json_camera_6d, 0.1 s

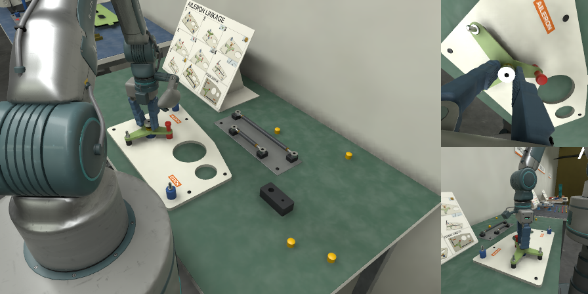R -211 -71 1081, 1 77 64, 96 18 -23, 28. Base. Camera 684, -1 -77 -64
{"arm": {"position": [-0.211, -0.071, 1.081], "rotation": [0.291, -0.613, 0.734, 0.957, 0.183, -0.227], "gripper": 0.028}, "base": [0.000, 0.000, 0.000]}

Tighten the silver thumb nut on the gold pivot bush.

{"arm": {"position": [-0.211, -0.070, 1.080], "rotation": [0.445, -0.574, 0.687, 0.895, 0.280, -0.346], "gripper": 0.000}, "base": [0.000, 0.000, 0.000]}
